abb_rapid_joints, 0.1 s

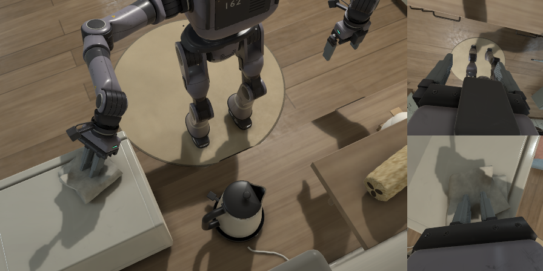R joints 128 63 -119 63 66 -80 -122, 519 -663 1196, 31 -59 -74, -88 -47 1, 24. L joints 122 34 -101 88 -64 98 -127, 458 185 1166, 0 0 -100, 0 -100 0, 94. Torso joints 415. Camera 979 -523 2121, -41 17 -90, 42 91 -2
T_ROB_R: MoveAbsJ [128.2,62.5,-118.6,62.7,66.3,-80.4,-122.4], vmax, fine, tool0;
T_ROB_R: g_MoveTo 23.6;
T_ROB_L: MoveAbsJ [121.6,33.7,-101.4,87.5,-64.2,97.8,-127.1], vmax, fine, tool0;
T_ROB_L: g_MoveTo 94.0;
Set_torso [414.5];

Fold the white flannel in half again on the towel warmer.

T_ROB_R: MoveAbsJ [128.7,63.3,-118.5,63.6,66.1,-81.1,-122.4], vmax, fine, tool0;
T_ROB_L: MoveAbsJ [121.6,33.7,-101.4,87.4,-64.2,97.8,-127.1], vmax, fine, tool0;
